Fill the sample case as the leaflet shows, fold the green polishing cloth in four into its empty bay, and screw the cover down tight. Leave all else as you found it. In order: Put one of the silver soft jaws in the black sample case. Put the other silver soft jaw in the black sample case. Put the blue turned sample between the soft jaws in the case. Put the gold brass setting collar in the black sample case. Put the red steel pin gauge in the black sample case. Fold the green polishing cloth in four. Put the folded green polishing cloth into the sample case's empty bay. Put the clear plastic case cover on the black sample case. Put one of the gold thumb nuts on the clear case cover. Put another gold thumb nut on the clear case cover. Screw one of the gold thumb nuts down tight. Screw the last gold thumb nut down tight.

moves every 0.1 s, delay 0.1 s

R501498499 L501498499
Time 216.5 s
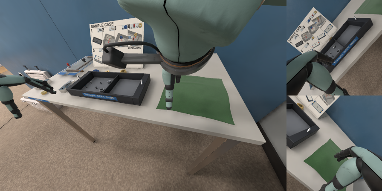C543 R516542298499600499534501594081t513490603i518589604m503589605e576489246 L414541299500600500468500405081t513510603i518411604m503410605e365539233 E521523

R501496498 L500496498
R500491497501500500500e498492497 L500491497501500500500e499490497
R500485497e496484494 L500485497e498481494
R500480496e495479493 L500480496e497474494
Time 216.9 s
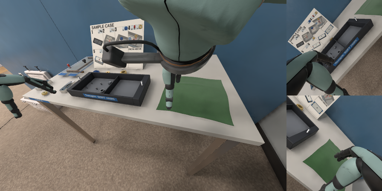C543 R516542298499600500534500594081t513490603i518589604m503589605e576490246 L414541300500600501468501405081t513510603i518411604m503410605e366539233 E521523

R500477496e495477493 L500477496e497472496
R500473498501500500500e495475492 L500473498501500500500e498470498
R501475499e495477493 L501474499e498471499
R501478500e495479494 L501478499e498474499
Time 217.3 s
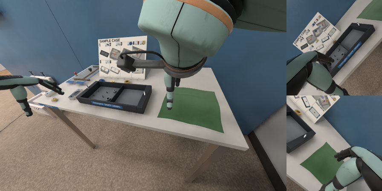C539 R519544305499600501535500594081t513490603i518589604m503589605e577492248 L417544308500600501467501406081t513510603i518411604m503410605e367540239 E521523

R501480500e495480495 L501480499e498476500
R501481499e496480496 L501480499e498477499
R501480498e496480495 L501479499e498476499
R501480498e496481495 L500480498e498478500
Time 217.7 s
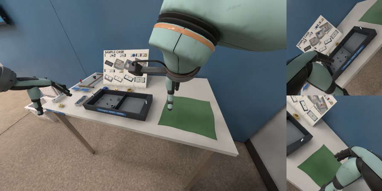C536 R522547312499600501535500594081t513490603i518589604m503589605e578494251 L420547315500600501466501406081t513510603i518411604m503410605e369541246 E521523

R501482499e496482496 L501481498e498479500
R500480499e495481496 L501480499e499478500
R501480499e496481496 L501480499e499478500
R501480499500500500500e496481496 L501479499500500500500e499477501
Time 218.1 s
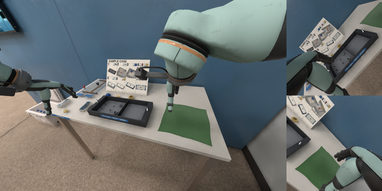C534 R524550318499600501536500593081t513490603i518589604m503589605e578496254 L422550321500600501466501406081t513510603i518411604m503410605e370542252 E521523

R501482499e496481497 L501480499e499478500
R501480499e496481496 L501479499e499478500
R501480499e496481496 L501479499e499478500
R501481499e496481497 L501481499e499479500
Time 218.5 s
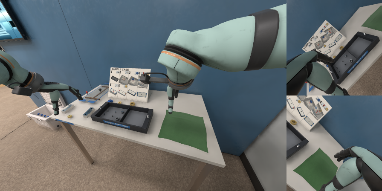C531 R527552323499600500536500593081t513490603i518589604m503589605e579498258 L425552327500600501466501406081t513510603i518411604m503410605e372543258 E521523

R501481500e496481497 L501480499500500500500e499478500
R501480500e495481497 L501479499e500478501
R501482499499500500500e496482497 L501481500e500480501
R501485499e497483498 L501484500500500500500e499481501
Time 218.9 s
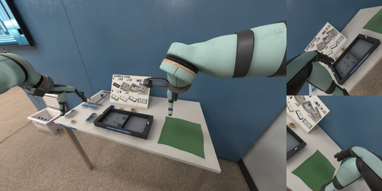C529 R529555329499600500536500593081t513490603i518589604m503589605e579500261 L427554333500600501466501406081t513510603i518411604m503410605e373544263 E521523

R501490500e498487500 L501489499e499486500
Re499494500 L501495499e500495501
Le500501501
hold
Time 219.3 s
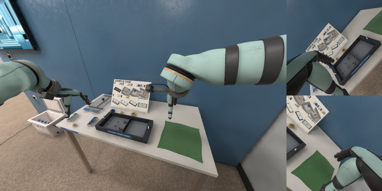C528 R530559332499600499536501593081t513490603i518589604m503589605e579500263 L429558336500600500466500406081t513510603i518411604m503410605e374545266 E521523

hold
hold
hold
B500503500
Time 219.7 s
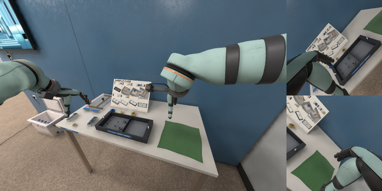C528 R530558332499600499536501593081t513490603i518589604m503589605e579500263 L428558336500600500466500406081t513510603i518411604m503410605e374545266 E521523

R501498498 B501510500
B503519500
R497499501500500500500 B504527501
L495500502499500500500 B505535501
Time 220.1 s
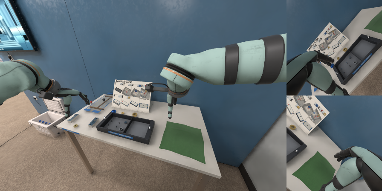C528 R530558332499600500536501593081t513490603i518589604m503589605e578500263 L428557336500600501466501406081t513510603i518411604m503410605e373545267 E521523

L496500501 B506542501
B506548501
B507554500
B508558500
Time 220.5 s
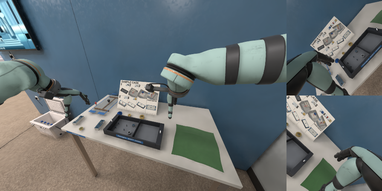C528 R530559332499600499536501593081t513490603i518589604m503589605e581500262 L428558336500600500466500406081t513510603i518411604m503410605e376544265 E521523

R499498499 B508562501
B508564501
B509565501
B509566501
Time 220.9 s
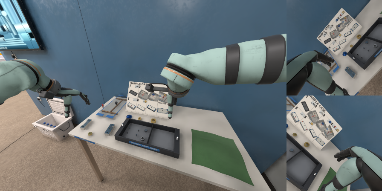C528 R530558332499600499536501593081t513490603i518589604m503589605e582500261 L428558336500600500466500406081t513510603i518411604m503410605e377544265 E521523

B509565501
B508563501
B508559501
B508555501
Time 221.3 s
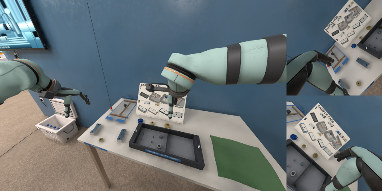C528 R530558332499600499536501593081t513490603i518589604m503589605e583500261 L429558336500600500466500406081t513510603i518411604m503410605e378544264 E521523

B507550501
B505544501
B505537501
B504529500
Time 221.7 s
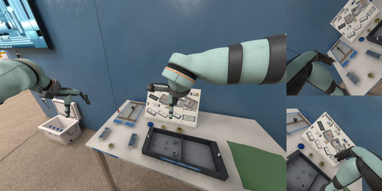C528 R531558331499600499536501593081t513490603i518589604m503589605e582500261 L429558336500600500466500406081t513510603i518411604m503410605e377544265 E521523

B503521500
B502513500
hold
hold
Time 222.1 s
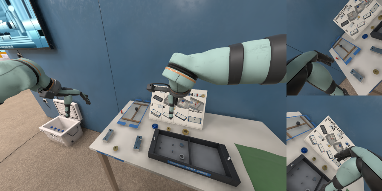C528 R531558331499600499536501593081t513490603i518589604m503589605e581500262 L429558335500600500466500406081t513510603i518411604m503410605e376544266 E521523

hold
hold
hold
hold
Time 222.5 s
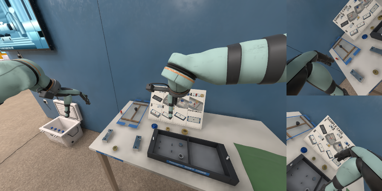C528 R530558332499600500536501593081t513490603i518589604m503589605e579500263 L428557336500600500466500406081t513510603i518411604m503410605e374544267 E521523

hold
hold
hold
hold
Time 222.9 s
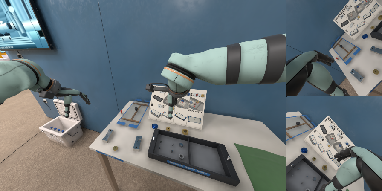C528 R530558332499600499536501593081t513490603i518589604m503589605e579500263 L429558336500600500466500406081t513510603i518411604m503410605e374544266 E521523

B501500500
B510503500
B525507500
B538510500
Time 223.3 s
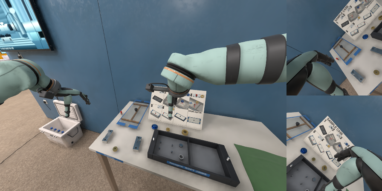C527 R530558333499600500536500593081t513490603i518589604m503589605e579501264 L429557337500600501466501406081t513510603i518411604m503410605e374545268 E521523

B546512500
B548512499
B544511499
B533508500
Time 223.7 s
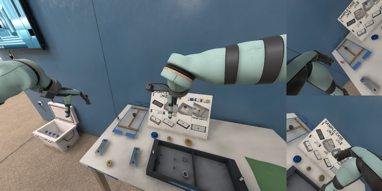C528 R530559332499600499536502593081t513490603i518589604m503589605e578500259 L428558336500600499466499406081t513510603i518411604m503410605e374544262 E521523

B518504500
hold
hold
hold
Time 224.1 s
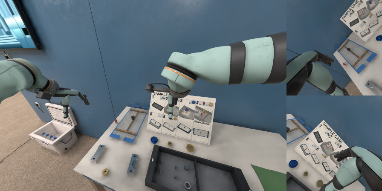C528 R530558330499600500536501593081t513490603i518589604m503589605e579499261 L428557334500600500466500406081t513510603i518411604m503410605e374545264 E521523

hold
hold
hold
hold
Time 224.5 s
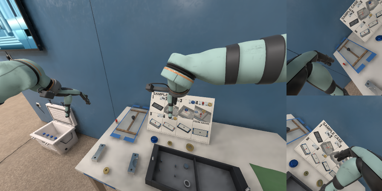C528 R530559332499600499536501593081t513490603i518589604m503589605e579500263 L429558336500600499466499406081t513510603i518411604m503410605e374544266 E521523

hold
hold
hold
E497510
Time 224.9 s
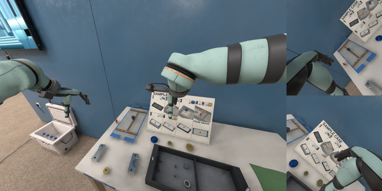C528 R530558332499600500536501593081t513490603i518589604m503589605e579500263 L429557336500600500466500406081t513510603i518411604m503410605e374545267 E521523

E490535
E482564
E477584
E477584
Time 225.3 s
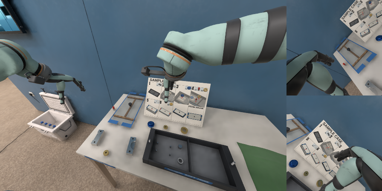C538 R525555335499600499532501595081t513490603i518589604m503589605e577497268 L423554334500600500470500405081t513510603i518411604m503410605e372541261 E519533

E482563
hold
hold
hold
